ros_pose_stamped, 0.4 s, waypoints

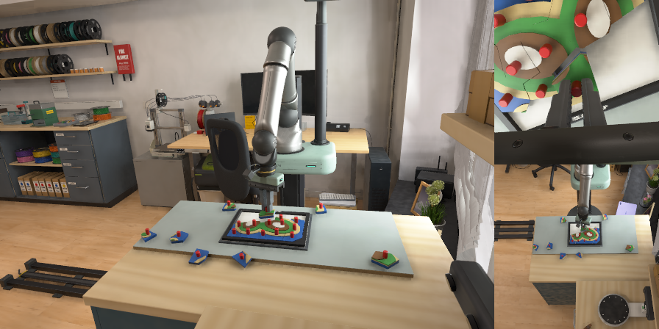R 496 -13 73, 0 0 -100, -36 -93 0, 10. Base. Camera 1441 170 544, -92 -24 -31, -23 97 -6
pose: {position: {x: 0.4958, y: -0.0131, z: 0.0731}, orientation: {x: 0.983, y: -0.185, z: 0.002, w: 0.001}}
gripper: {position: 0.0105}
base: {forward: 0.0000, left: 0.0000, turn_left: 0.000}

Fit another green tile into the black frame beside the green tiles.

pose: {position: {x: 0.4967, y: -0.0130, z: 0.0633}, orientation: {x: 0.982, y: -0.189, z: 0.002, w: 0.001}}
gripper: {position: 0.0000}
base: {forward: 0.0000, left: -0.0001, turn_left: 0.000}
